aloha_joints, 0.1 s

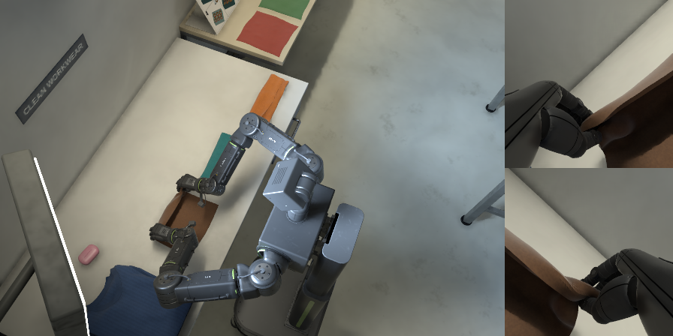R joints 78 31 -121 101 2 -65 115, 570 -105 856, 38 0 -92, 92 0 38, 0, tips 12 39 102, 22 45 106, 4 42 104, -10 38 102, -23 41 92. L joints 79 31 -123 102 1 -65 117, 567 109 854, 38 0 -92, -92 0 -38, 1, tips 14 -35 103, 17 -50 106, 4 -47 105, -11 -42 102, -23 -43 92. Torso joints 760. Base. Camera -8 613 2641, 17 -46 -87, -92 -39 3
[1.385, 0.544, -2.139, 1.777, 0.025, -1.142, 2.039, 0.01, 0.014, -0.035, 0.103, 0.017, -0.050, 0.106, 0.004, -0.047, 0.105, -0.011, -0.042, 0.102, -0.023, -0.043, 0.092, 1.368, 0.541, -2.106, 1.764, 0.031, -1.141, 2.014, 0.00, 0.012, 0.039, 0.102, 0.022, 0.045, 0.106, 0.004, 0.042, 0.104, -0.010, 0.038, 0.102, -0.023, 0.041, 0.092, 0.760, 0.000, 0.000, 0.000]

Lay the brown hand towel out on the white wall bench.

[1.362, 0.566, -2.157, 1.860, -0.026, -1.220, 2.066, 0.00, 0.015, -0.052, 0.096, 0.017, -0.036, 0.100, 0.004, -0.041, 0.102, -0.011, -0.042, 0.102, -0.023, -0.043, 0.092, 1.345, 0.554, -2.126, 1.842, -0.014, -1.222, 2.042, 0.00, 0.015, 0.052, 0.096, 0.017, 0.032, 0.101, 0.004, 0.040, 0.103, -0.010, 0.038, 0.102, -0.023, 0.041, 0.092, 0.760, 0.000, 0.000, 0.000]
